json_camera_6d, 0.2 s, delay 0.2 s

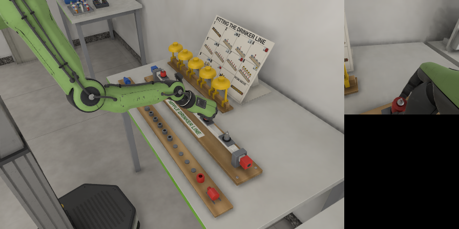R 136 3 1068, 16 44 88, 97 11 -23, 12, tips 16 28 124, 15 65 125, 7 45 64, -10 42 58. Base. Camera 786, -7 -77 -63
{"arm": {"position": [0.136, 0.003, 1.068], "rotation": [0.194, -0.890, 0.414, 0.968, 0.105, -0.227], "gripper": 0.012, "thumb": [0.016, 0.028, 0.124], "index": [0.015, 0.065, 0.125], "middle": [0.007, 0.045, 0.064], "ring": [-0.010, 0.042, 0.058]}, "base": [0.000, 0.000, 0.000]}

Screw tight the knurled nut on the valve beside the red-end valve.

{"arm": {"position": [0.136, 0.003, 1.067], "rotation": [0.207, -0.909, 0.362, 0.961, 0.120, -0.249], "gripper": 0.013, "thumb": [0.016, 0.027, 0.124], "index": [0.015, 0.066, 0.125], "middle": [0.007, 0.045, 0.065], "ring": [-0.010, 0.042, 0.058]}, "base": [0.000, 0.000, -0.001]}
